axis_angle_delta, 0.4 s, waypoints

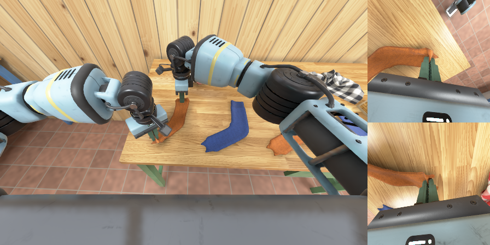R 612 8 850, 0 0 -100, 100 1 0, 3. L 419 109 849, -1 0 -100, -57 82 0, 3. Base. Head 0 55. Camera 203 0 1247, 57 0 -82, 0 -100 0

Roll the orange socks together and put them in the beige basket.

right position: -0.3 0.2 4.8; rotation: 0.06 1.00 0.04 0.3; gripper: 0.0
left position: 0.2 -0.4 4.5; rotation: 0.13 0.99 0.03 0.1; gripper: 0.0
base: 0.0 0.0 0.0
